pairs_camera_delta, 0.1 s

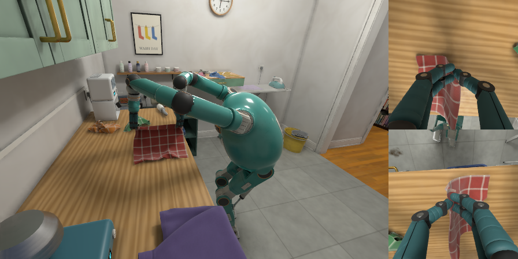R -87 -27 995, -6 92 39, 25 39 -89, 0, tips 0 -9 146, 12 2 147, -12 2 147. L -321 -17 931, -14 90 41, -26 -44 86, 0, tips 0 9 146, 12 -5 148, -12 -4 146. Base. Camera 1433, 3 -90 -44

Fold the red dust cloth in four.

R: position x=-1 y=+3 z=+6 rotation rx=+1.3 ry=+0.1 rz=-0.1 thumb thumb_x=+0 thumb_y=+21 thumb_z=-11 index index_x=+0 index_y=-17 index_z=-9 middle middle_x=+0 middle_y=-17 middle_z=-9 | L: position x=-2 y=+2 z=+7 rotation rx=+0.6 ry=+0.2 rz=-0.3 thumb thumb_x=+0 thumb_y=-21 thumb_z=-12 index index_x=+0 index_y=+19 index_z=-9 middle middle_x=+0 middle_y=+13 middle_z=-6 | base forward=+0 left=+0 turn_left=+0.0
